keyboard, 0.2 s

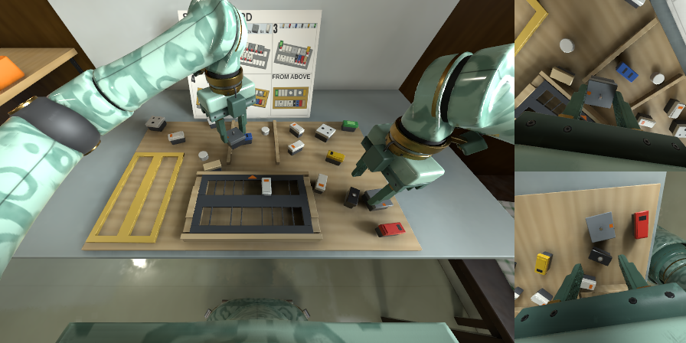R 232 314 188, 0 100 0, 16 0 -99, 60. L -61 299 334, 0 100 1, 80 -1 60, 44. Base. Head 0 54. Camera 1198, 0 81 58, 100 0 0

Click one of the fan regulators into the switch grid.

R> d32 f4 s4 q1 L> d14 r3 s16 e16 x9
